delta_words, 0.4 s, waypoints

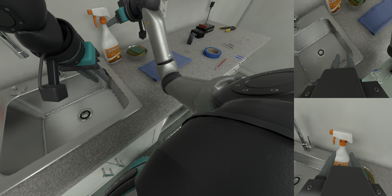R -153 151 547, -70 40 60, 64 -3 77, 45. L -149 214 239, -3 89 46, 99 -2 10, 22. Camera 377, 0 80 60, 100 0 0

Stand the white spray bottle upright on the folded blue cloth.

R left 6 down 2 away 6 cw 1 tipleft 2 L right 0 tipaway 0
